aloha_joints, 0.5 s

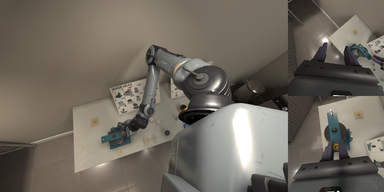R joints 51 52 -121 120 22 -48 -115, 339 -138 263, 55 30 -78, 49 -87 1, 20. L joints 98 61 -108 133 -54 -30 -49, 469 197 508, 55 -21 -81, -36 -93 0, 55. Torso joints 737. Camera 174 -60 1049, 10 -43 -90, -97 -22 0
[1.719, 1.067, -1.877, 2.316, -0.934, -0.526, -0.853, 0.58, 0.894, 0.912, -2.120, 2.097, 0.381, -0.831, -2.006, 0.22, 0.737]

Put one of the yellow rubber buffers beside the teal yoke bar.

[1.719, 1.067, -1.876, 2.316, -0.934, -0.526, -0.853, 0.58, 0.888, 0.905, -2.119, 2.081, 0.382, -0.823, -2.002, 0.20, 0.737]
